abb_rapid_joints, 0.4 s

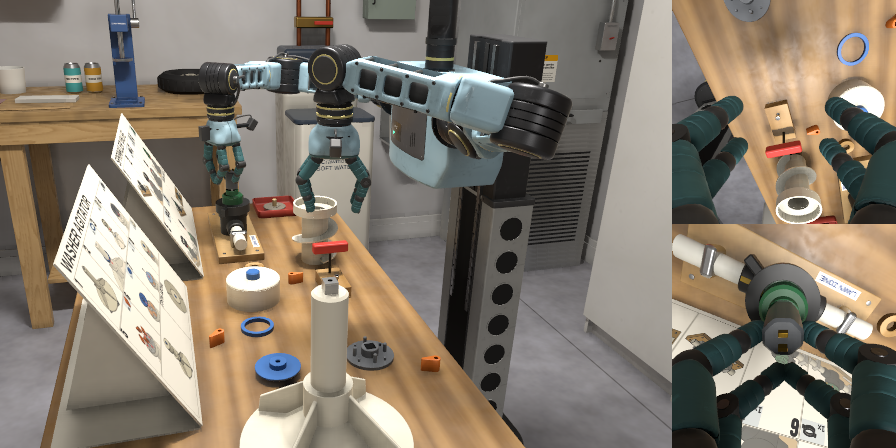R joints 94 30 -87 87 -87 95 122, 513 -109 156, 0 0 -100, -42 91 0, 21, tips 19 -19 131, 19 18 130, -19 5 129, -19 -5 130. L joints 144 75 -125 123 -69 98 31, 371 300 229, 0 -1 -100, 97 -25 0, 59, tips 19 38 131, 19 -38 131, -19 -38 131, -19 38 131. Torso joints 622. Base. Camera 636 1230 568, -26 -89 -37, -96 27 2
T_ROB_R: MoveAbsJ [93.8,30.0,-86.8,86.7,-87.2,95.2,122.1], vmax, fine, tool0;
T_ROB_R: g_MoveTo 20.5;
T_ROB_R: Set_thumb [19.1,-18.8,130.5];
T_ROB_R: Set_index [18.6,17.9,130.2];
T_ROB_R: Set_middle [-18.6,4.9,129.4];
T_ROB_R: Set_ring [-18.6,-4.6,129.5];
T_ROB_L: MoveAbsJ [144.2,75.0,-124.8,123.0,-69.5,98.1,30.8], vmax, fine, tool0;
T_ROB_L: g_MoveTo 59.1;
T_ROB_L: Set_thumb [18.6,37.6,131.0];
T_ROB_L: Set_index [18.6,-37.8,131.3];
T_ROB_L: Set_middle [-18.6,-37.7,131.3];
T_ROB_L: Set_ring [-18.6,37.5,131.2];
Set_torso [622.3];
Set_base [0.0,0.0,0.0];

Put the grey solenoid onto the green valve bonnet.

T_ROB_R: MoveAbsJ [93.7,31.1,-86.9,87.2,-87.2,95.2,141.6], vmax, fine, tool0;
T_ROB_R: g_MoveTo 5.8;
T_ROB_R: Set_thumb [19.3,6.3,119.5];
T_ROB_R: Set_index [17.6,-21.1,105.2];
T_ROB_R: Set_middle [-18.6,-28.1,104.4];
T_ROB_R: Set_ring [-18.6,28.4,104.5];
T_ROB_L: MoveAbsJ [144.3,75.0,-124.8,123.1,-69.4,98.2,30.8], vmax, fine, tool0;
T_ROB_L: g_MoveTo 59.6;
T_ROB_L: Set_thumb [18.5,37.5,131.0];
T_ROB_L: Set_index [18.6,-37.5,131.3];
T_ROB_L: Set_middle [-18.6,-37.5,131.3];
T_ROB_L: Set_ring [-18.6,37.3,131.2];
Set_base [0.0,0.1,0.0];
